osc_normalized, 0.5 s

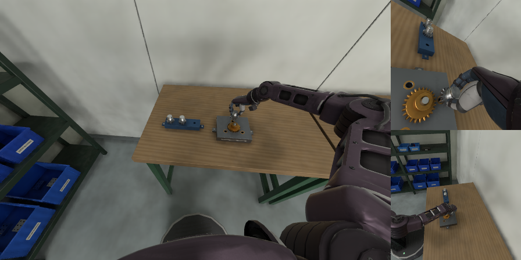R 577 -279 90, 0 0 -100, 82 58 0, 19, tips 13 22 104, 20 55 105, 6 54 105, -8 36 47, -18 35 43. Base. Head -8 51. Camera 127 -14 551, 62 -8 -78, -14 -99 0

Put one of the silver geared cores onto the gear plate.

[-0.001, 0.000, -0.045, 0.000, 0.000, 0.000, 0.90, 0.000, 0.000, 0.000, 0.000, 0.000, 0.000, 0.000, 0.000, 0.000, 0.000, 0.000, 0.000, 0.000, 0.000, 0.000, 0.000, 0.000, 0.000, 0.000, 0.000]
